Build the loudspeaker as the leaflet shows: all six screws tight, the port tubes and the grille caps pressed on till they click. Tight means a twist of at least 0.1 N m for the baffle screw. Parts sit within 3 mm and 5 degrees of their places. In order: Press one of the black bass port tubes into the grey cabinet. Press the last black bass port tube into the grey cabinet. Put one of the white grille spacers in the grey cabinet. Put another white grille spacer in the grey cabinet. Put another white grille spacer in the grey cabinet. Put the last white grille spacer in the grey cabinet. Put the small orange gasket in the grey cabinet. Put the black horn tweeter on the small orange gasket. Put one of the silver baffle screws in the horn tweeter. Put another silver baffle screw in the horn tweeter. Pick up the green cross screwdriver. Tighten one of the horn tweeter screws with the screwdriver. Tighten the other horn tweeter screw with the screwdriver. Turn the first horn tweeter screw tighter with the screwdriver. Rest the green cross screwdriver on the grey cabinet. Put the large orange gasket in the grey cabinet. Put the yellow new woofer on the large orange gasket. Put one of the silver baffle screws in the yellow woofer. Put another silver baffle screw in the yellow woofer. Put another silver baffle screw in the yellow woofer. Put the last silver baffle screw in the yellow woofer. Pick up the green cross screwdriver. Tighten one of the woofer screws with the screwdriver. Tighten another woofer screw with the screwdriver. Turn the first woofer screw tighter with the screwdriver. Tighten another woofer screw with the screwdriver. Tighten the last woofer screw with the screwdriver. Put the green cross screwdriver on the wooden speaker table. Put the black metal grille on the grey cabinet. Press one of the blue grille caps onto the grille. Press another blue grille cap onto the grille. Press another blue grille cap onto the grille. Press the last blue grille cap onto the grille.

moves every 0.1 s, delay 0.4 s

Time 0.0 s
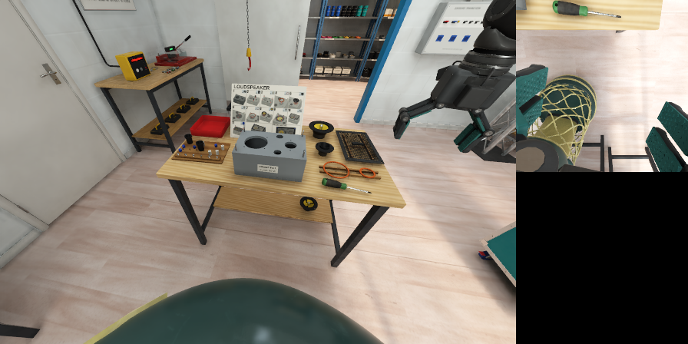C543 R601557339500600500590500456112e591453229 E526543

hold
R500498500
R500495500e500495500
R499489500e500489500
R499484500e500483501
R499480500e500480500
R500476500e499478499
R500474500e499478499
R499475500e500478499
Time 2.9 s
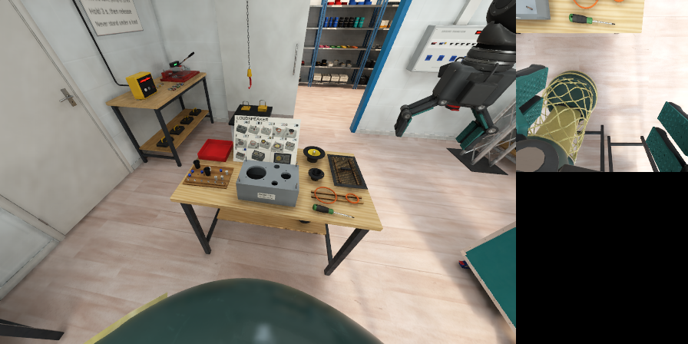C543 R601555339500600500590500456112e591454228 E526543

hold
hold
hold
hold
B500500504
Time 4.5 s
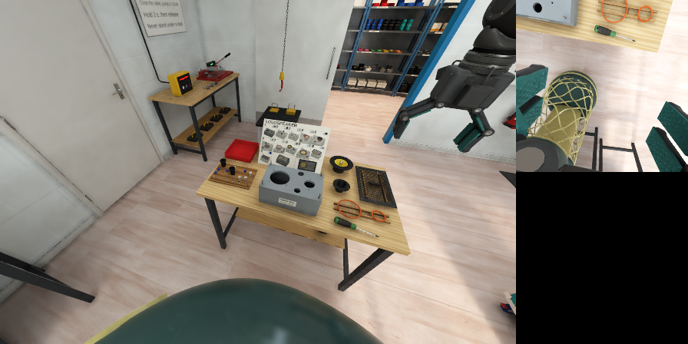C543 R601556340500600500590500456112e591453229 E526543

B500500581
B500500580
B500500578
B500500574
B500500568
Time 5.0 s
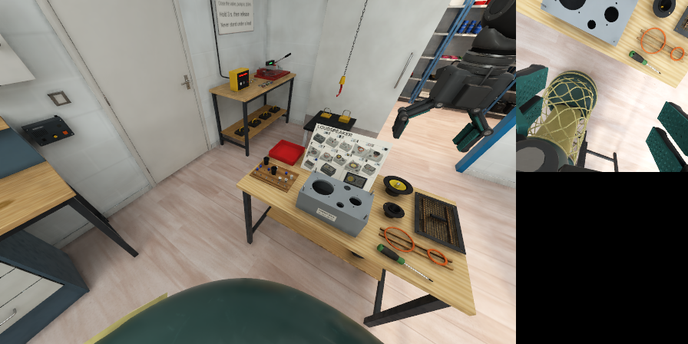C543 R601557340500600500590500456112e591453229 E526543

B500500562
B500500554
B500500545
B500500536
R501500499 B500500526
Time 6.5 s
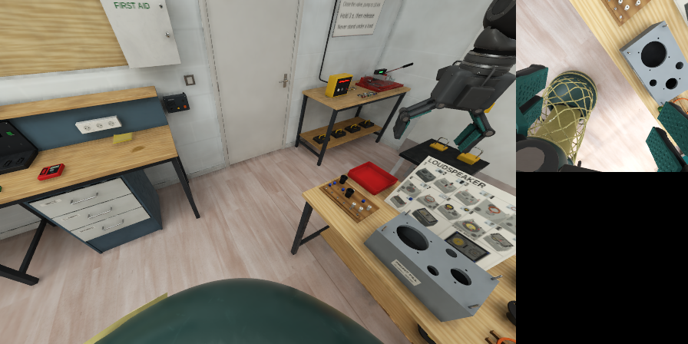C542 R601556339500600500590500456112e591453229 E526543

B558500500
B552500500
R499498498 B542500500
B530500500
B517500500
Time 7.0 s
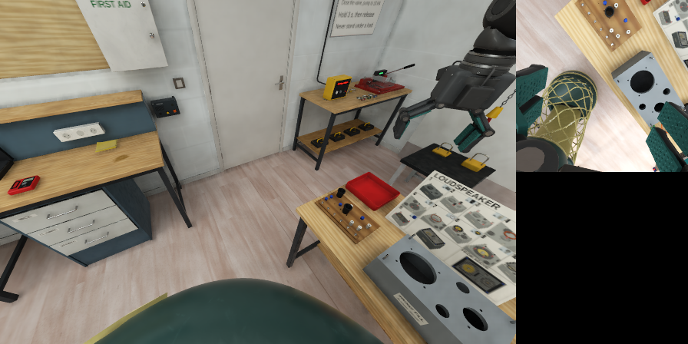C543 R601557339500600500590500456112e591453229 E526543

B506500497
B501500488
B499500474
R501500499 B499500461
B500500449
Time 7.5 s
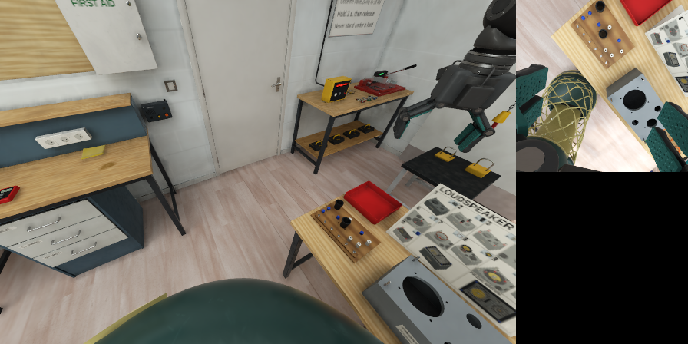C543 R601557339500600499590500456112e591453228 E526543

R501500498 B500500439
B499500431
B499500427
R500499499e504501499 B500500424
B500500424
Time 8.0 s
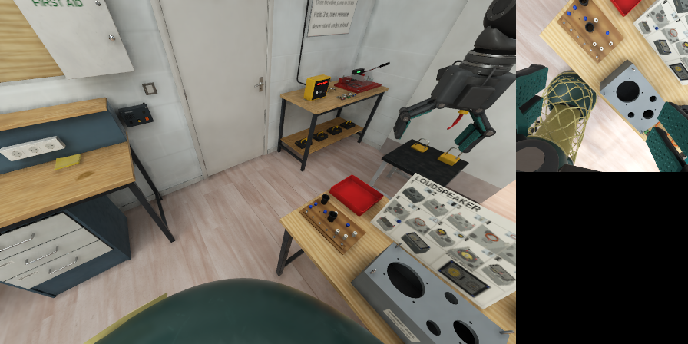C543 R601557339500600499590500456112e591453228 E526543

B500500428
B500500433
R498499500 B500500441
B500500451
R499500502 B500500464
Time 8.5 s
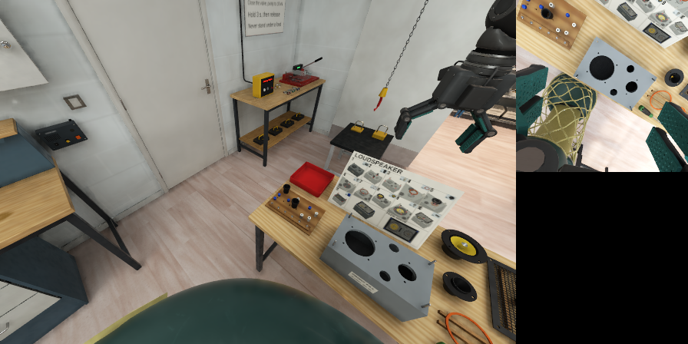C543 R602557339500600500590500456112e592453228 E526543

R499500502 B500500477
R498500502 B500500490
hold
R498500501
hold
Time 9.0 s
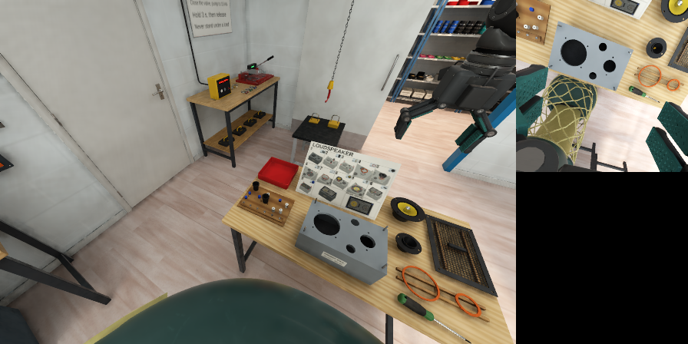C543 R602557339500600500590500456112e592453228 E526543

hold
hold
E491501
E467505
E435511
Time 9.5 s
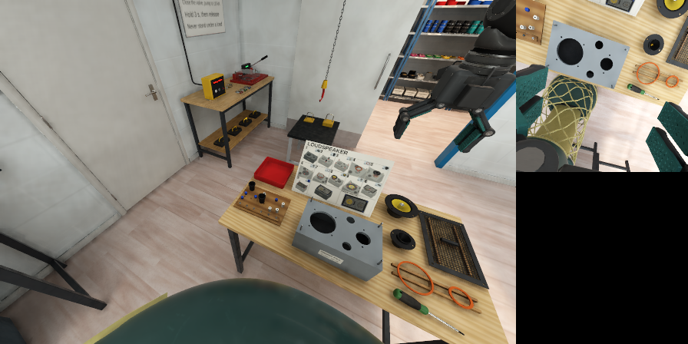C543 R601557339500600500590500456112e592453228 E526543

E408515
E397517
E409515
E439510
hold
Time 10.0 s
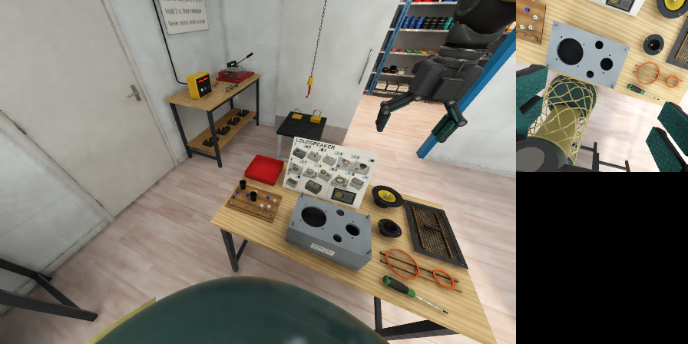C544 R589556350500600500594500466112e592453239 E520544

hold
hold
hold
hold
hold
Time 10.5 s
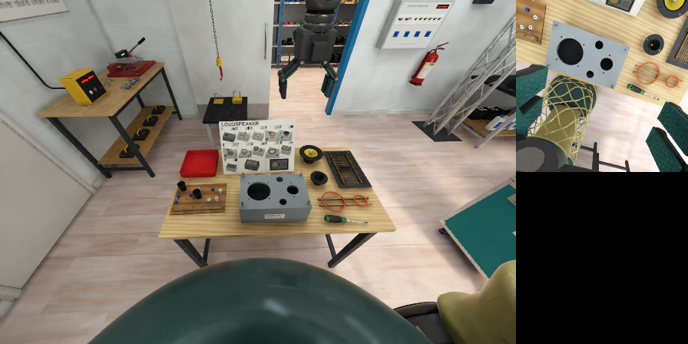C548 R533555376500600500600500508112e581452275 E496548

hold
R499500500
R498501501
R497502501500499499500
R495504502499498498500e498502507
R493506503499497498500e498503511
R492508504499496498500e497503513
R491508505499496497500e495503514
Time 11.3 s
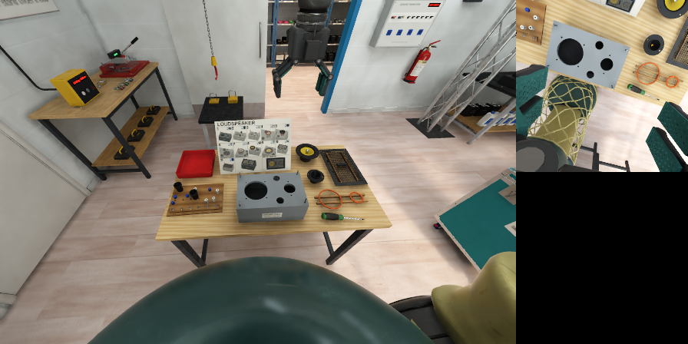C548 R531555377500600500600500509112e581452277 E495548

R488510505499495497500e494505517
R486511506499494497500e494506519
R485513507499494497500e493507521
R483515507498493496500e491508523
R481517507498492496500e491509526
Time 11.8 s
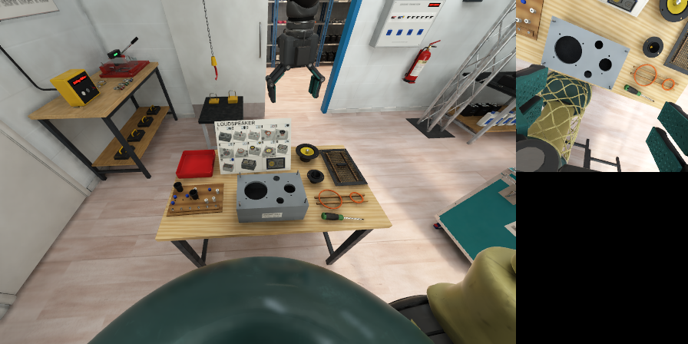C548 R527559378505600498599495516112e579453283 E495548

R479517508498492496500e491510527
R478518508499492496500e491511528
R476520507499491496500e490514529
R475521507498490496500e489515530
R473522507498490497500e489517532
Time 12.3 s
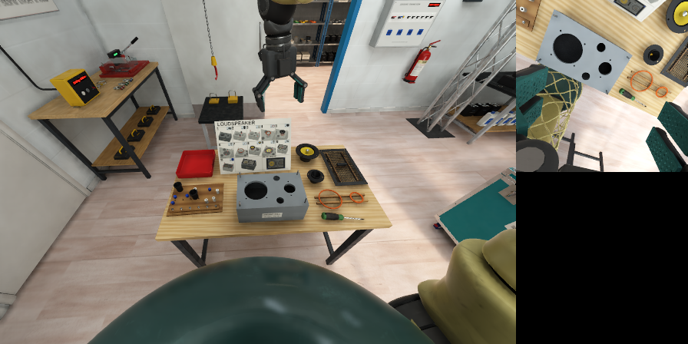C548 R518567382512599496595489529112e574457294 E495548

R471524507498490497500e489519532
R470525506499489497500e489521532
R469525505499489498500e489522532
R468525504499489498500e488524532
R466525503499489499500e488526533
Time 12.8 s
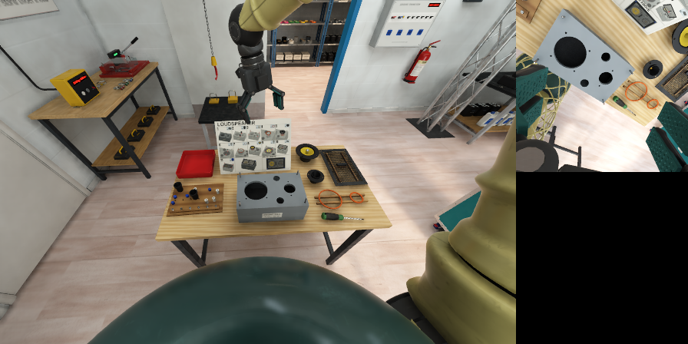C548 R505578386520598495588484546112e568465311 E495548

R465526502499490499500e488528532
R465526502499490500500e488530532
R465526501499489500500e488532531
R464525500499490501500e488532530
R464525499499490502500e488534528
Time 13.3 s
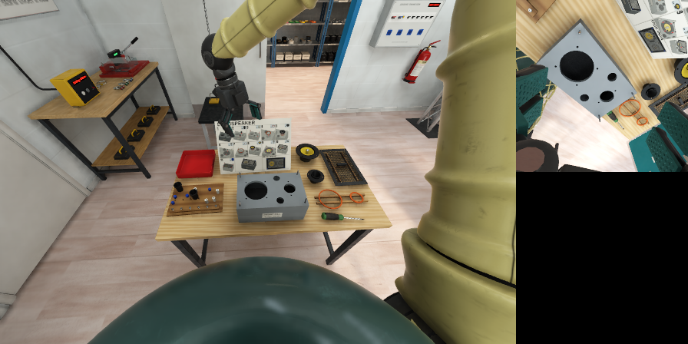C548 R488592389525597498575482563112e561477328 E495548

R464524498499491502500e489535527
R464523497499491502500e489537526
R464522496500491503500e489536524
R465521496500492503500e489537522
R467519495499493504500e490537520
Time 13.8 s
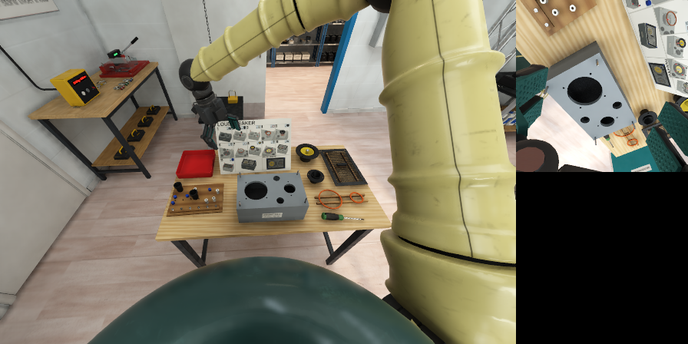C548 R468605389525597500562484577112e554494345 E495548

R468519495499494504500e491537518
R469518495500494504500e491537517
R470516495500495504500e491536515
R472515496499496504500e492534513
R474514496499496505500e492534512
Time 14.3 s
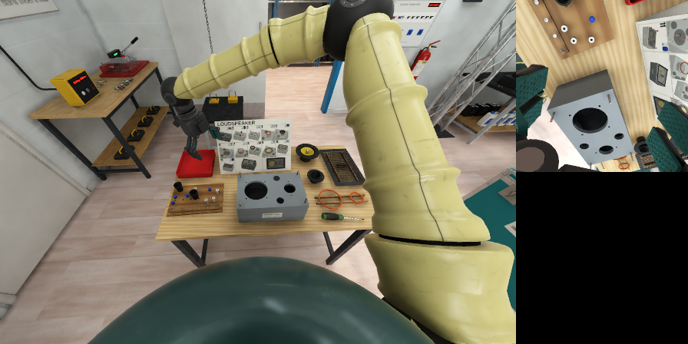C548 R450616387520598502551488585112e548514357 E495548

R476513496500497505500e493534511
R477512496500497504500e493533509
R478511496500498504500e493532508
R480510497500498504500e494528506
R483509498499498504500e495526505
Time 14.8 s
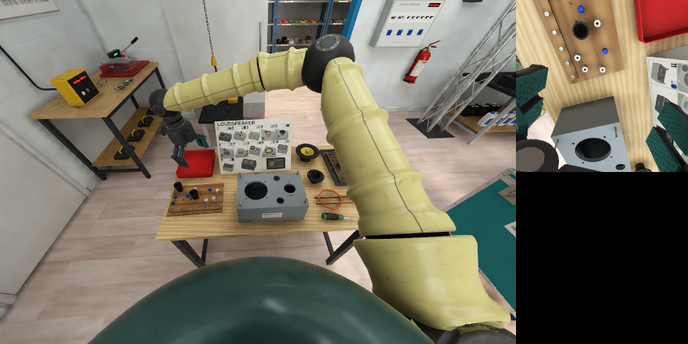C548 R436623385514599502545492589112e542533365 E495548

R485508498499499503500e496525504
R487507498500499503500e496524504
R487506498500499503500e497522503
R489506498500500503500e497517502
R491505498499500502500e498514501
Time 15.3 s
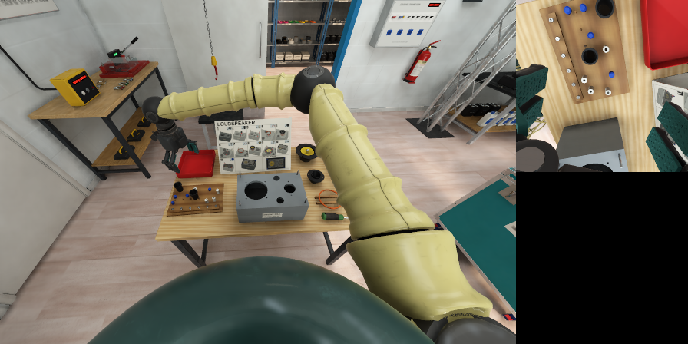C548 R423629383506600501541497591112e538549369 E495548

R493503499e497513501
R494503500500500501500e497512501
R496503500500500502500
R498502499
R499500500
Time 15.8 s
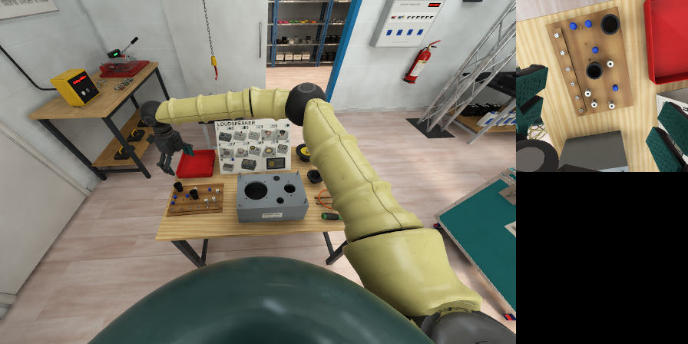C548 R418632382502600500541499591112e536560370 E495548

hold
hold
hold
hold
hold
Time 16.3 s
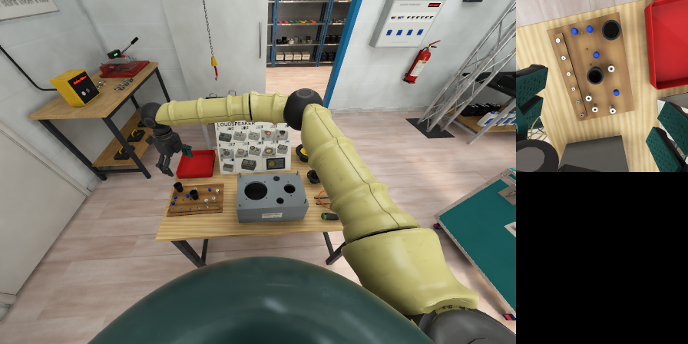C548 R416634382500600500541500591112e535564371 E495548

R500507499500500500460
R501515499500500500460e499511501
R501525500500501500460e499516501
R501532500500501500465e498518501
R501539500e498520500
R501542499e498522501
R501540499500501500500e498522500
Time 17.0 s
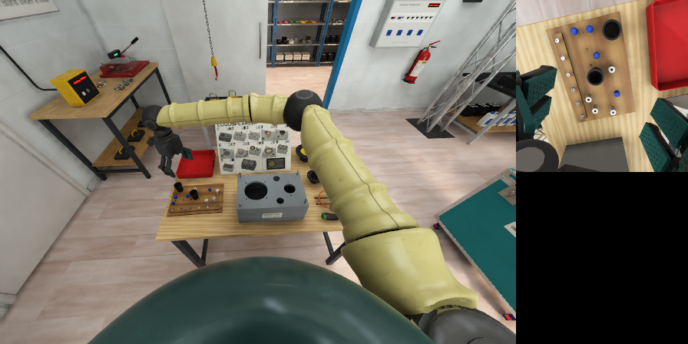C548 R416637382500600500540500591089e535566371 E495548

R501532500e498517499
R501527499e498516500
R501516500501501500500e499508499
R501510499
hold
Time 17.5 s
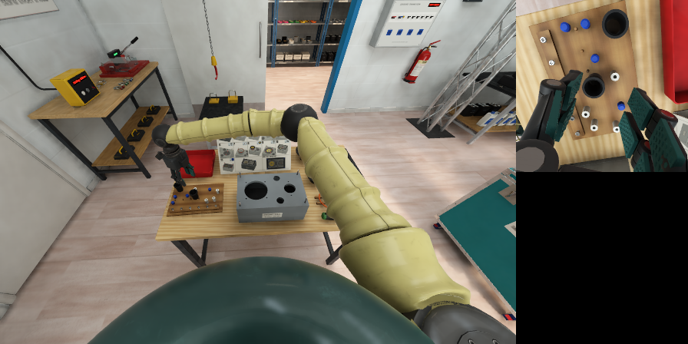C548 R416656382500600500542500591054e534576371 E495548

hold
hold
hold
hold
hold
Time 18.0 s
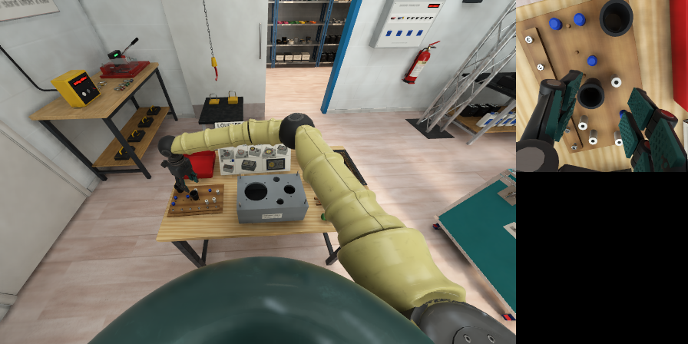C548 R417666382500600500543500590054e534582371 E495548

R500499500
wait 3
R502507497500499500500
R504514494
R506520491
R507521490e507512500
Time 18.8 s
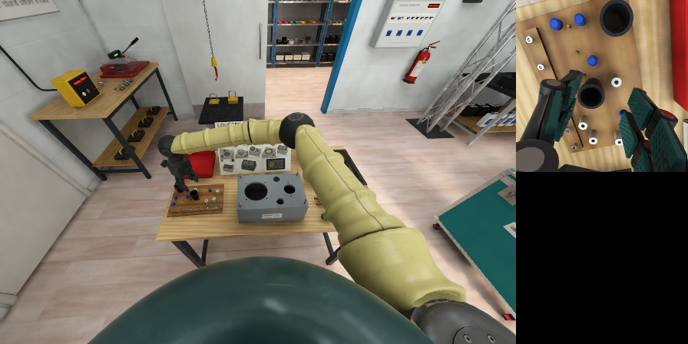C548 R417666382500600500543500590054e534582371 E495548

R506518492e505512500
R503514496e503510499
R501509499
R500506499
hold
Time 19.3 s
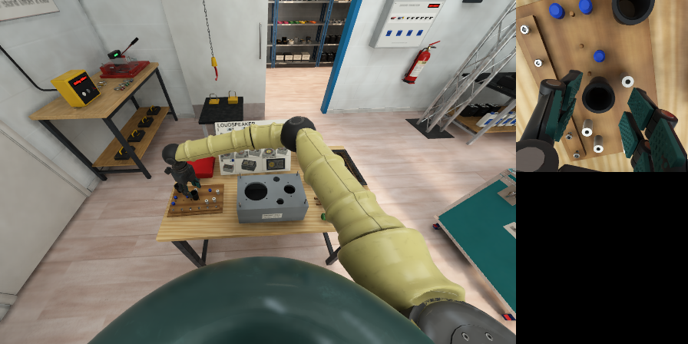C548 R420674378500600500542500591054e535585371 E495548

hold
hold
R500500500500500500460
R499500500500500500460
R500500500500500500460
R500499500500500500462
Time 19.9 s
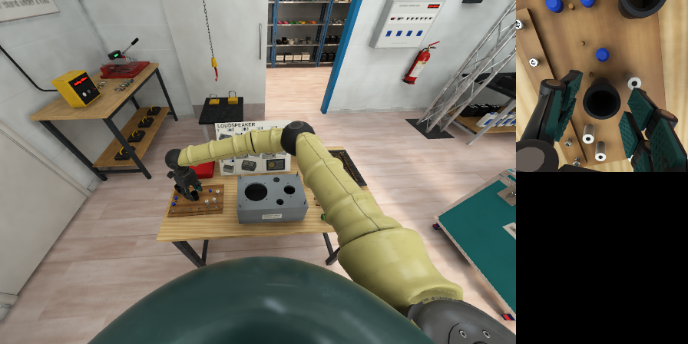C548 R420679378500600500542500591054e536589370 E495548

R500499500
R500496500
R500490499
R500482499
R503472499e508487502
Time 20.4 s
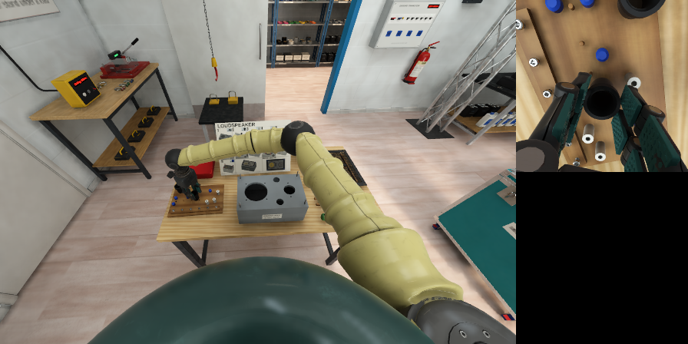C548 R420679378500600500542500591036e536589370 E495548

R509465498e516484503
R525466495e528480505
R542471492e544478505
R550473490e551480504
R551472490e552480501
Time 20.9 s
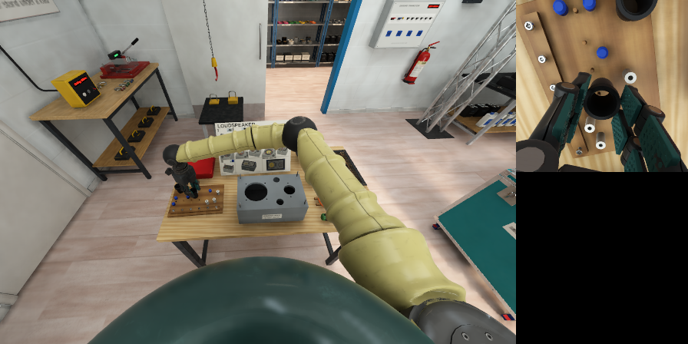C548 R420673378500600500542500591036e537585371 E495548

R550476488e552484498
R550473490e551481497
R551475489e550484494
R552473490e553480491
R552479488e552486489
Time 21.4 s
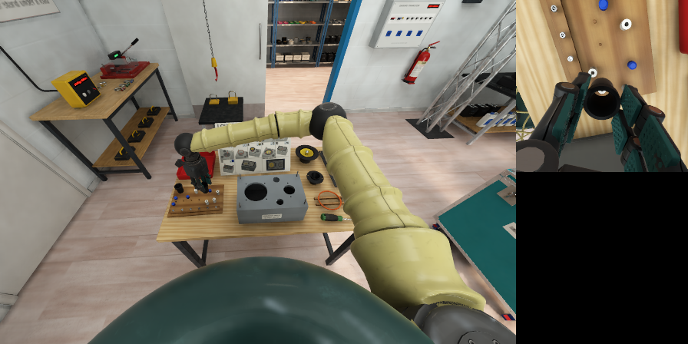C548 R441656373499600501542499591036e559574373 E495548

R553481489e553489486
R554489489e555492483
R556497489e557497480
R556499489e554499478
R556500488e554500475
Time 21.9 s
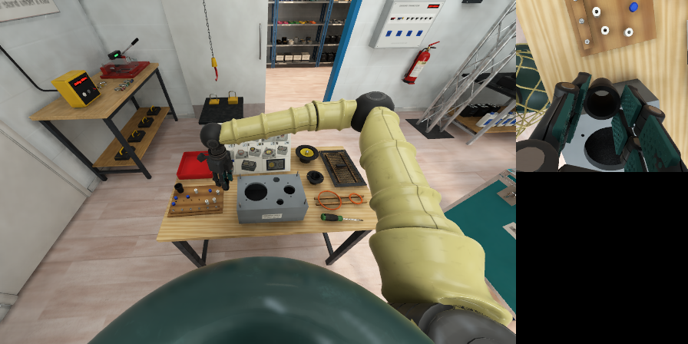C548 R466643368499600501542499591036e588565369 E495548

R556501488e556500471
R556501488e554501468
R551501489e549502468
R544501491e542503470
R533502493
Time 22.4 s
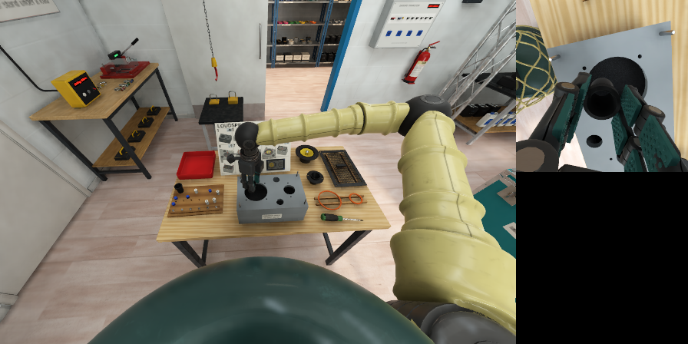C548 R498639362500600501542500591036e617563357 E495548

R522503495
R510503498
R503501500500500500500
hold
hold
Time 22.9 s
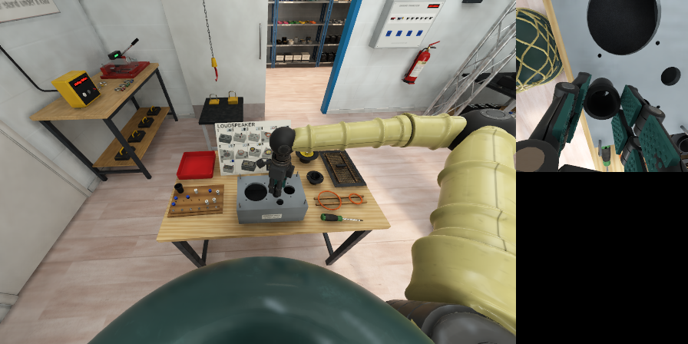C548 R522640357500600501542500591036e641564341 E495548

hold
hold
R498500500
hold
R498500499
hold
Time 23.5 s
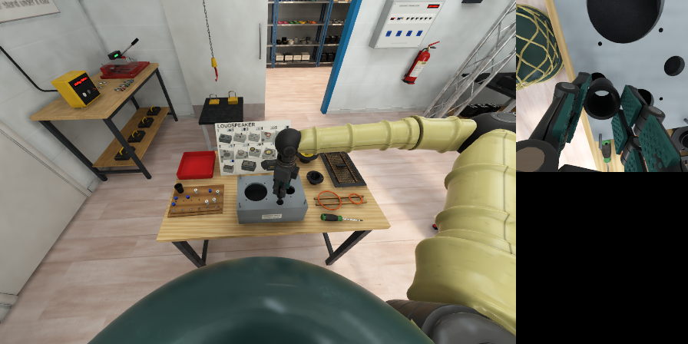C548 R525641356500600500542500591036e643564339 E495548

R499500500
hold
R500504499
R502511496
R503516495e501509499
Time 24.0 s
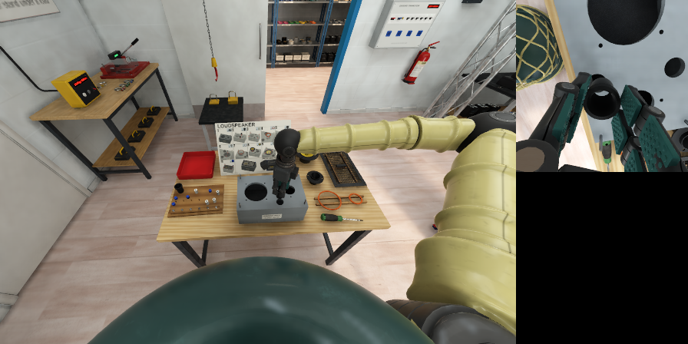C548 R525641356500600500542500591036e643564340 E495548

R502516495e502511499
R501513497
R500509499
R500509500
R500513500
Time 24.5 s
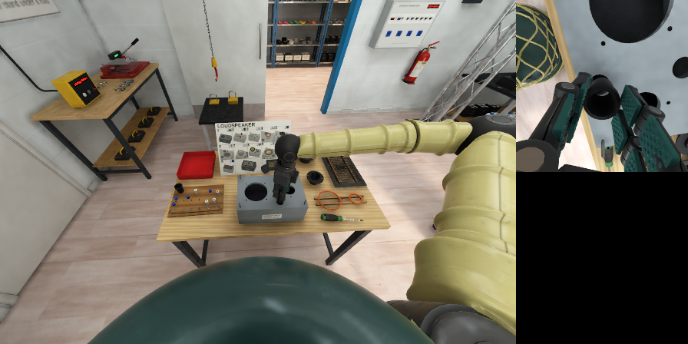C548 R526646355500600500542500591036e643566339 E495548

R500517500
R500519500e499510502
R500516500e500511503
R500511500
R500507500
